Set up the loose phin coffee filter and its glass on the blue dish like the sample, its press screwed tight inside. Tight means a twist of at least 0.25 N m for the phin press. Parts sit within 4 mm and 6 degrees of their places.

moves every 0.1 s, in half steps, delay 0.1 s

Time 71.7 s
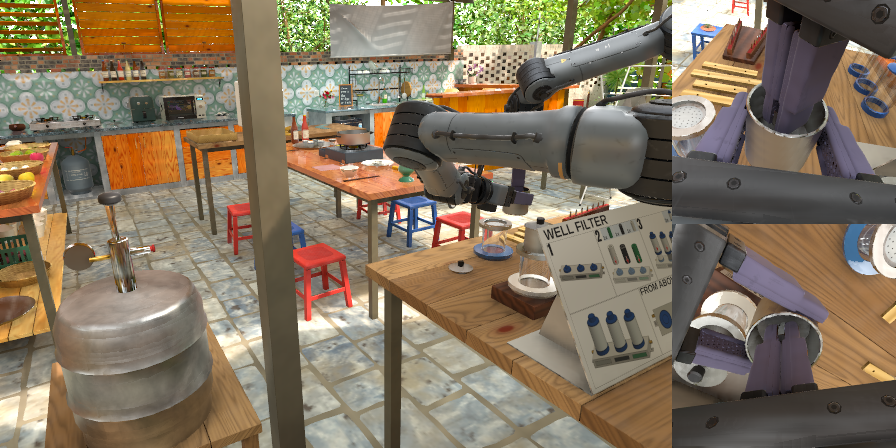C519 R612582536500600500530500595005e676489500 L615583538584526547549500413060e533529439

R500502500500614500500
R500502500500616500500
R500502500500616500500e503522512
R500502500500616500500e501510506
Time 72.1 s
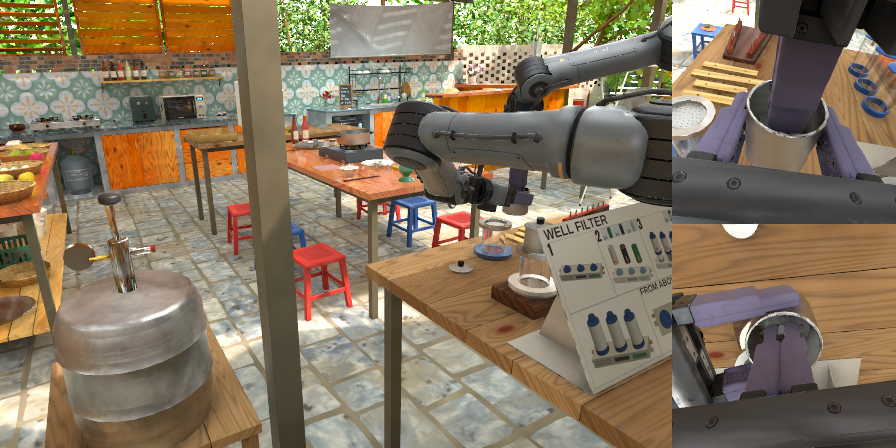C519 R612582536500600500589500545005e677495504 L615583538584526547549500413060e533529439

R501500502500618500500e500500500
R501500502500618500500e500500500
R500502500499616498500e497502499
R500500500499616498500e497500499
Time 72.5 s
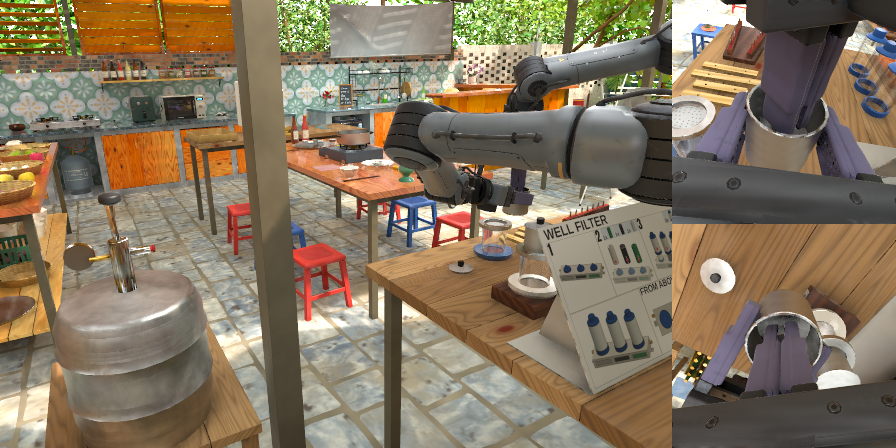C519 R612582536500600500591500459005e678496505 L615583538584526547549500413060e533529439

R500502500500618500500e500500500
R500502500500618500500e501502502
R502500499499618498500e500500500
R500500500499608498514e497500499
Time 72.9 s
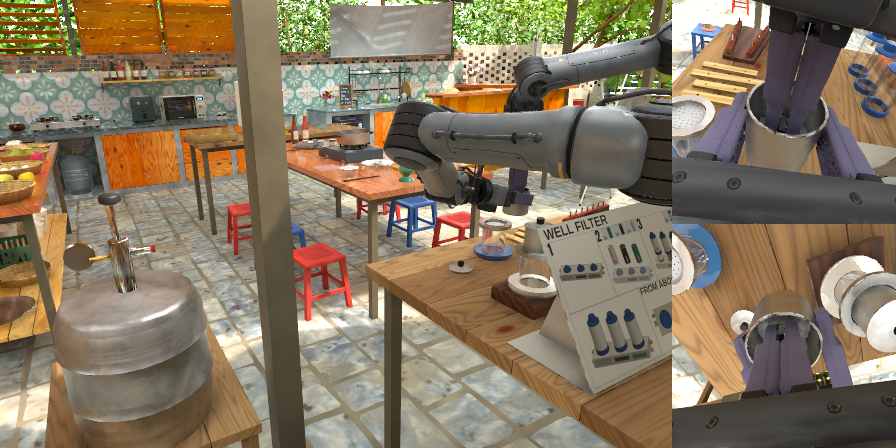C519 R612582536500600500525500403005e678497505 L615583538584526547549500413060e533529439

R500502500499566498513
R502502499500524500500
hold
R500500500
